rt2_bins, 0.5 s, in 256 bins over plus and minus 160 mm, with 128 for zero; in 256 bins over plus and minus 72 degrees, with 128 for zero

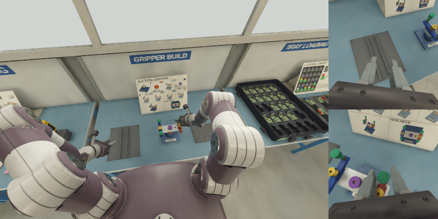R 477 -187 143, 58 33 -75, 51 -86 1, 36. L 342 256 200, 58 -31 -75, -48 -88 -1, 32. Base. Camera 16 -10 893, 60 -9 -80, -15 -99 0

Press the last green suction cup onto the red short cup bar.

0 126 125 151 128 128 127 141 128 128 128 128 128 128 168 128 128 128
